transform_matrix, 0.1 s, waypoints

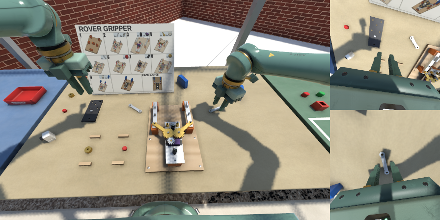R 521 -247 34, 0 0 -100, -93 -38 0, 30. L 500 271 151, 0 0 -100, 1 -100 0, 21. Base. Camera 182 -2 432, 62 -1 -78, -2 -100 0
right matrix: 0.380 -0.925 -0.002 0.521 -0.925 -0.380 0.003 -0.247 -0.003 0.001 -1.000 0.034; gripper: 0.030
left matrix: 1.000 0.011 -0.003 0.500 0.011 -1.000 -0.004 0.271 -0.003 0.004 -1.000 0.151; gripper: 0.021
base: 0.000 0.000 0.000

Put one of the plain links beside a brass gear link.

right matrix: 0.381 -0.924 0.003 0.521 -0.924 -0.381 0.002 -0.246 0.000 -0.004 -1.000 0.016
left matrix: 1.000 0.011 -0.003 0.500 0.011 -1.000 -0.003 0.271 -0.003 0.003 -1.000 0.151
